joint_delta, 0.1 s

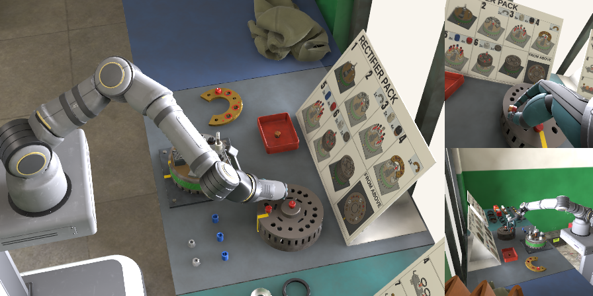R joints 161 -61 111 92 109 67 -51, 591 -149 68, 17 46 -87, 94 -35 0, 3, tips 14 28 104, 13 51 105, 5 37 55. Torso joints 494. Base. Camera 315 -1001 1279, 12 64 -76, 98 -21 -2

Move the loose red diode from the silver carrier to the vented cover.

R487500479488471500495497t499503499i500497499m500501499
